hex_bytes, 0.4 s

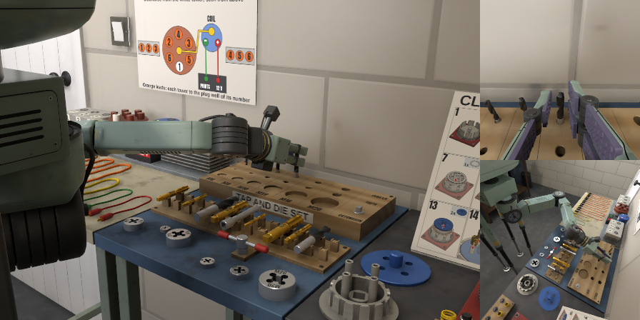R 123 324 1070, 58 35 74, 79 0 -62, 21. Base. Camera 416, 0 30 95, 100 -1 0

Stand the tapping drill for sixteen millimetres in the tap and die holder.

7FE7FF7AA800800800D32800800800
